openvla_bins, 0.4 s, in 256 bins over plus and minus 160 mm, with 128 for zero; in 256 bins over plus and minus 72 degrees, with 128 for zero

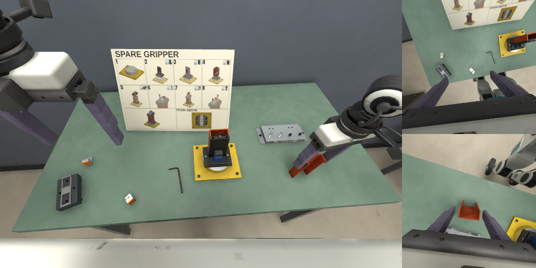R 340 82 511, 1 58 81, -98 18 -12, 83. L -238 7 337, 0 58 81, 100 0 0, 128. Base. Head 0 54. Camera 1357, 0 -58 -81

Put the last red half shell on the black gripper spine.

128 127 128 128 128 128 95 128 128 128 128 128 128 255 128 128 128 128 128
